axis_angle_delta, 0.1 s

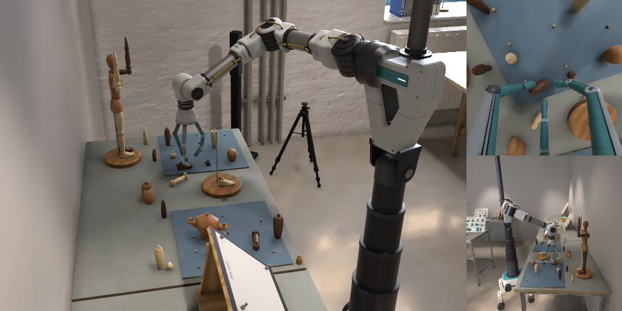R 367 -696 55, 0 0 -100, -34 94 0, 45, tips 0 -29 200, 25 14 199, -25 15 200. Base. Camera 1194 1003 1050, -46 -75 -47, -85 52 0

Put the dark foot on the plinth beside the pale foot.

position: 0.0 0.0 -1.4; rotation: -0.87 0.14 -0.48 0.1; gripper: 4.0; thumb: 0.0 0.3 -0.1; index: -0.4 -0.2 -0.1; middle: 0.4 -0.2 -0.1
base: 0.0 0.0 0.0
